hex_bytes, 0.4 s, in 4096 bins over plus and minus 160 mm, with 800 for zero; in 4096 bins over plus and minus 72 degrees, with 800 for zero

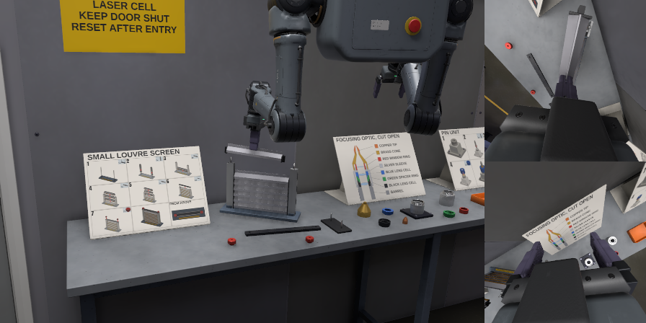R 602 179 1773, 2 85 53, 100 -3 1, 94. L 51 365 1569, -7 100 -1, 31 3 95, 1. Base. Camera 643, 1 26 97, 100 -2 0

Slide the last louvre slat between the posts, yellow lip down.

8008008008008008000007339338217E77EA7D9FFC800800800
